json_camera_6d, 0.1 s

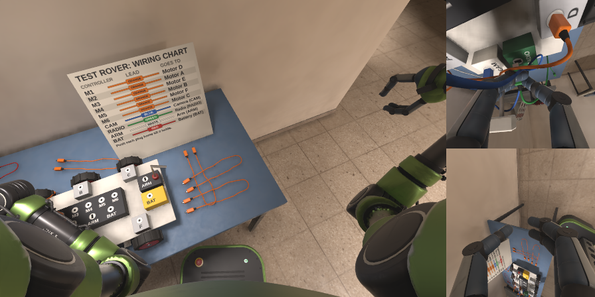R 489 -145 637, -24 11 96, 42 91 0, 24, tips 0 -22 145, 12 20 147, -12 20 146. L -656 294 625, -58 54 61, 4 77 -64, 0, tips 0 10 144, 12 3 142, -12 -16 148. Base. Head -1 60. Camera 1647, 0 -50 -87
{"right": {"position": [0.489, -0.145, 0.637], "rotation": [0.876, -0.400, 0.269, 0.416, 0.909, -0.001], "gripper": 0.024, "thumb": [0.000, -0.022, 0.145], "index": [0.012, 0.020, 0.147], "middle": [-0.012, 0.020, 0.146]}, "left": {"position": [-0.656, 0.294, 0.625], "rotation": [0.812, 0.347, 0.469, 0.040, 0.768, -0.639], "gripper": 0.000, "thumb": [0.000, 0.010, 0.144], "index": [0.012, 0.003, 0.142], "middle": [-0.012, -0.016, 0.148]}, "base": [0.000, 0.000, 0.000], "head": [-0.026, 1.047]}

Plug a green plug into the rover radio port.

{"right": {"position": [0.489, -0.145, 0.637], "rotation": [0.876, -0.400, 0.269, 0.416, 0.909, -0.002], "gripper": 0.024, "thumb": [0.000, -0.021, 0.145], "index": [0.012, 0.020, 0.147], "middle": [-0.012, 0.020, 0.146]}, "left": {"position": [-0.658, 0.295, 0.626], "rotation": [0.812, 0.347, 0.469, 0.040, 0.768, -0.639], "gripper": 0.000, "thumb": [0.000, -0.003, 0.138], "index": [0.012, 0.006, 0.141], "middle": [-0.012, 0.002, 0.141]}, "base": [0.000, 0.000, 0.000], "head": [-0.026, 1.047]}
